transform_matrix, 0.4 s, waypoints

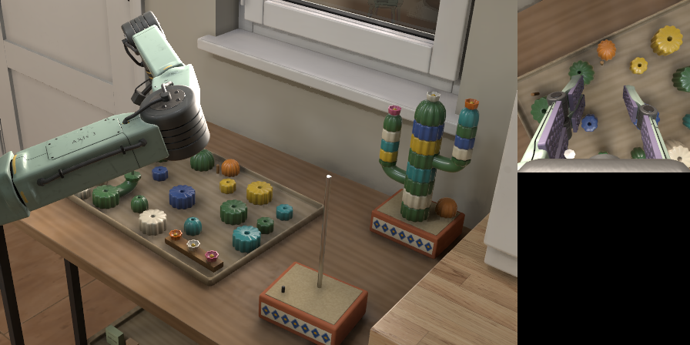R 806 59 135, 35 -18 -92, -45 -89 1, 50. Base. Camera -208 -955 860, 67 54 -50, 64 -77 3
matrix: 0.822 -0.452 0.345 0.806 -0.414 -0.892 -0.182 0.059 0.390 0.007 -0.921 0.135; gripper: 0.050
base: 0.000 0.000 0.000

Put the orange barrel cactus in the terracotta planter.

matrix: 0.739 -0.564 0.369 0.878 -0.503 -0.826 -0.254 0.017 0.448 0.002 -0.894 0.089
